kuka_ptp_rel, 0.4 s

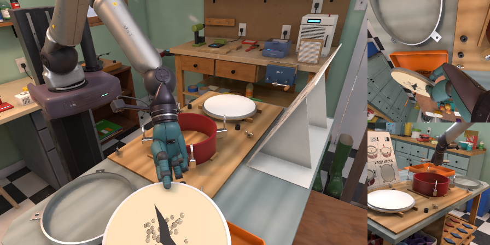R joints -11 44 -6 91 -65 26 -82, 692 -57 128, 81 -56 -17, -15 10 -98, 0, tips 13 45 120, 19 57 124, 7 57 123, -10 43 56, -22 42 51. Torso joints 754. Base. Camera 977 -258 469, -64 58 -50, 69 72 -5

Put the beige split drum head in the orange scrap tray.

PTP_REL {A1 -1.35, A2 4.08, A3 -0.79, A4 -2.24, A5 -0.79, A6 -1.00, A7 3.12}
SET_index({index_x 0.3, index_y 2.6, index_z 1.1})
